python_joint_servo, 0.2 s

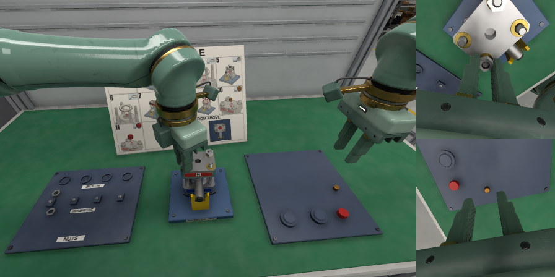R joints 125 59 -105 110 -113 111 -81, 469 -295 142, 0 0 -100, 100 8 0, 30. L joints 117 21 -98 103 -108 102 -7, 456 50 120, 0 0 -100, -82 -57 0, 16. Torso joints 258. Base. Camera 184 -1 431, 75 0 -67, 0 -100 0
right.servo_j([2.190, 1.033, -1.837, 1.923, -1.967, 1.944, -1.421])
right.gripper.move(0.030)
left.servo_j([2.046, 0.373, -1.710, 1.805, -1.877, 1.783, -0.113])
left.gripper.move(0.016)
torso.move(0.258)
base.move(0.000, 0.000, 0.000)

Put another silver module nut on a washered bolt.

left.servo_j([2.046, 0.376, -1.711, 1.809, -1.877, 1.783, -0.113])
left.gripper.move(0.010)
